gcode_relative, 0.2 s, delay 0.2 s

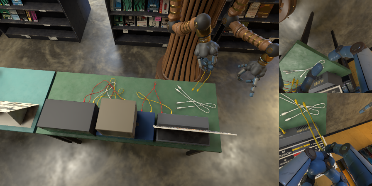R 588 -5 1195, 47 37 -80, 62 51 60, 0, tips 0 17 153, 11 0 177, 0 -24 111, -10 0 176. L 512 328 956, 26 -18 -95, 5 98 -17, 26, tips 0 22 163, 146 0 157, 0 -23 163, -144 0 159. Base. Camera 1171 -346 2061, -41 -7 -91, -10 99 -3

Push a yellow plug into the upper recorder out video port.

T1 G91 G1 X-4.4 Y-12.1 Z0.9 A5.0 B2.4 C-4.3 S0.0
T2 G91 G1 X0.0 Y0.0 Z0.0 A0.0 B0.0 C0.0 S26.3
